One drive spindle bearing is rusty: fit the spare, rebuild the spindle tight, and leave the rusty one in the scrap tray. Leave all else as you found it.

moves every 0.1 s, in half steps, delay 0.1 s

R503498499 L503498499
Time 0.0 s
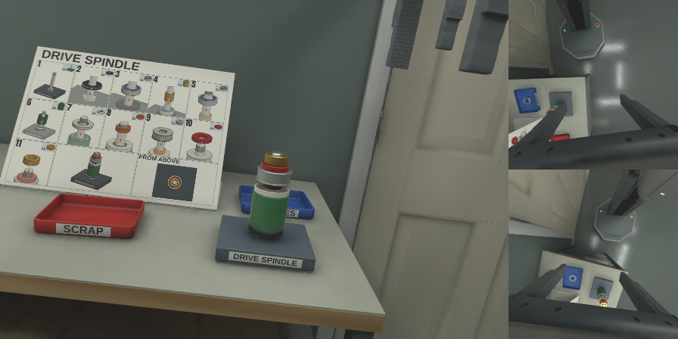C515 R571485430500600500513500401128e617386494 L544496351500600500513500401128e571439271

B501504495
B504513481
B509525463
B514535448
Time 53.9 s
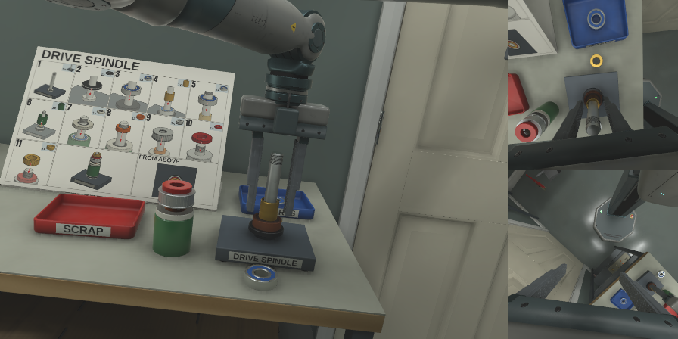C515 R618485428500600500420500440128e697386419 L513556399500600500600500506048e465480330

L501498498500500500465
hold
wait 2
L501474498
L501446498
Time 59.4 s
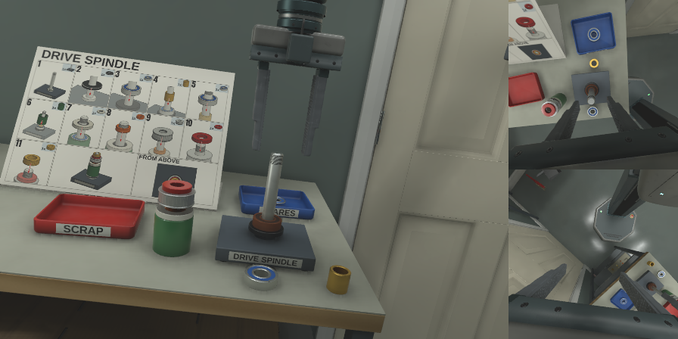C515 R618485428500600500420500440128e697386419 L514536399501600499600499506066e465468330

L499646497
L500630493
L500606493e503558499
L499570495
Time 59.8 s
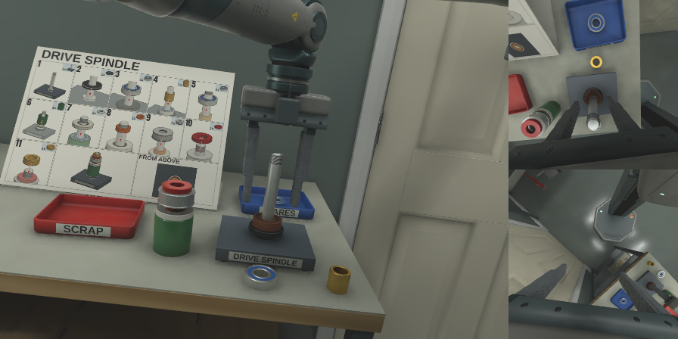C515 R618485428500600500420500440128e697386418 L513557399500600500600500506066e465480330

L500540496
hold
L501506498500500500500
hold
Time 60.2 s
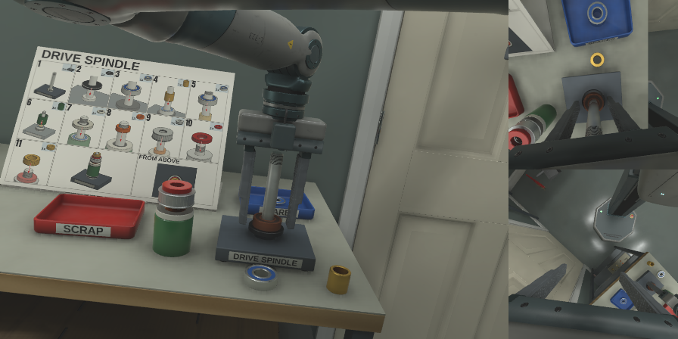C515 R618485428500600500420500440128e697386419 L513562399500600500600500506066e465483329

L501500498500500500460
L501498498500500500460
L501498498500500500460
L501498498500500500490
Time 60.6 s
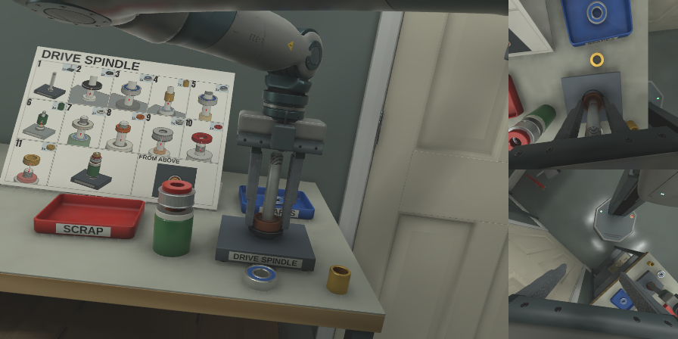C515 R618485428500600500420500440128e697386419 L513562399500600500600500506046e466483330

L501498498500500500490
L501498498500500500490
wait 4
L500470500
L500440500
L502400501
L501374498
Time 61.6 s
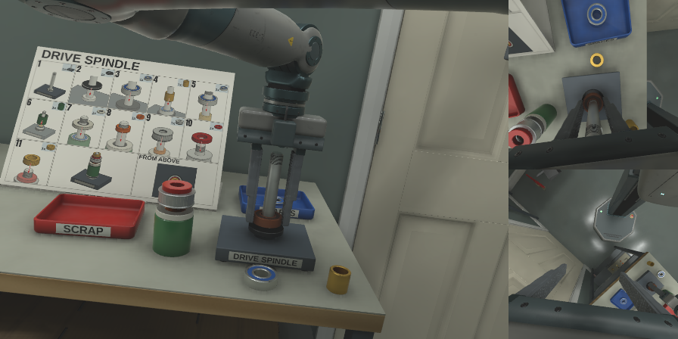C515 R618485428500600500420500440128e697386419 L513558399501600500600499506046e465480330

L500354496e499418497
L497350493e500416493
L482364494e499422486
L460390497
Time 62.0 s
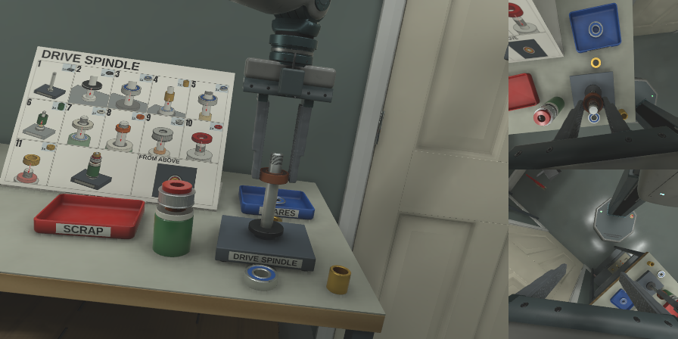C515 R618485428500600500420500440128e697386418 L513537399501600500600499506046e465468328

L418426500
L384456503
L360480505
L351494504
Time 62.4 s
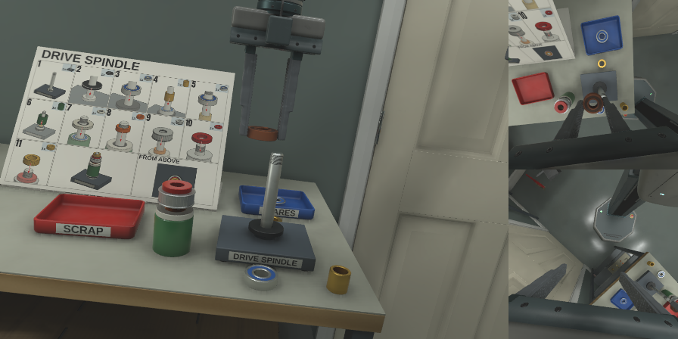C515 R618485428500600500420500440128e697386419 L501526399501600499600499506046e464464322

L345500506
L344504507
L344512507
L347524507
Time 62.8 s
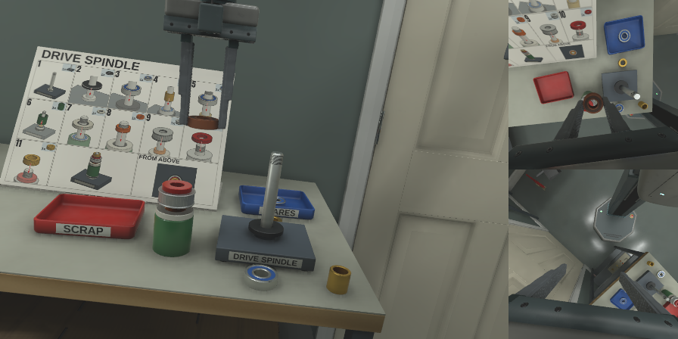C515 R618485428500600500420500440128e697386418 L478526401501600499600499506046e462466317

L353542505e499520502
L359560507e501528510
L371582505e502538520
L386604504e503550523
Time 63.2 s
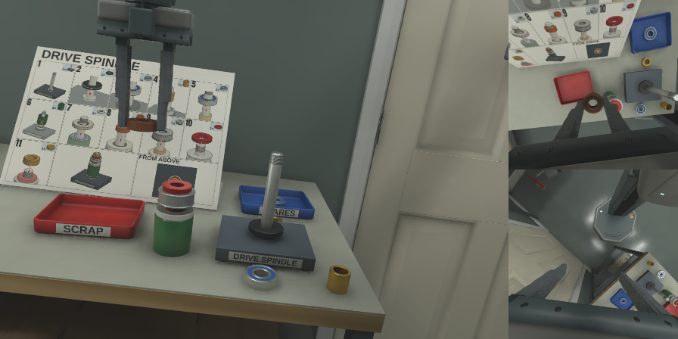C515 R618485428500600500420500440128e697386419 L455532402502600499600498506046e462469318

L410622502e506556522
L435630503
L462620501
L482600499
